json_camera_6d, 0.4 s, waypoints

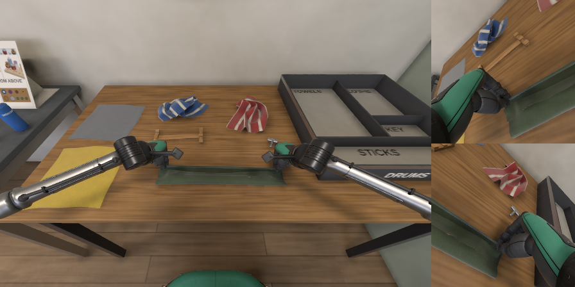R 214 80 609, 0 66 75, 0 -75 66, 0, tips 14 39 125, 18 51 126, 4 48 126, -12 47 122, -28 49 109. L -182 73 615, 0 66 75, 0 75 -66, 0, tips 15 -41 125, 22 -51 126, 4 -49 125, -13 -47 121, -28 -49 109. Base. Head 0 43. Camera 534, 0 -67 -74
{"right": {"position": [0.214, 0.080, 0.609], "rotation": [-1.000, 0.003, -0.001, -0.003, -0.749, 0.662], "gripper": 0.000, "thumb": [0.014, 0.039, 0.125], "index": [0.018, 0.051, 0.126], "middle": [0.004, 0.048, 0.126], "ring": [-0.012, 0.047, 0.122], "little": [-0.028, 0.049, 0.109]}, "left": {"position": [-0.182, 0.073, 0.615], "rotation": [1.000, -0.004, 0.002, 0.004, 0.749, -0.663], "gripper": 0.000, "thumb": [0.015, -0.041, 0.125], "index": [0.022, -0.051, 0.126], "middle": [0.004, -0.049, 0.125], "ring": [-0.013, -0.047, 0.121], "little": [-0.028, -0.049, 0.109]}, "base": [0.000, 0.000, 0.000], "head": [-0.001, 0.749]}

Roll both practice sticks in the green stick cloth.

{"right": {"position": [0.214, 0.082, 0.591], "rotation": [-1.000, 0.003, -0.001, -0.002, -0.817, 0.576], "gripper": 0.000, "thumb": [0.017, 0.064, 0.114], "index": [0.019, 0.037, 0.120], "middle": [0.005, 0.041, 0.122], "ring": [-0.012, 0.047, 0.122], "little": [-0.028, 0.050, 0.109]}, "left": {"position": [-0.181, 0.075, 0.597], "rotation": [1.000, -0.002, 0.005, 0.004, 0.819, -0.574], "gripper": 0.000, "thumb": [0.017, -0.064, 0.115], "index": [0.020, -0.036, 0.120], "middle": [0.004, -0.044, 0.123], "ring": [-0.013, -0.047, 0.121], "little": [-0.028, -0.049, 0.109]}, "base": [0.000, 0.000, 0.000], "head": [-0.001, 0.749]}
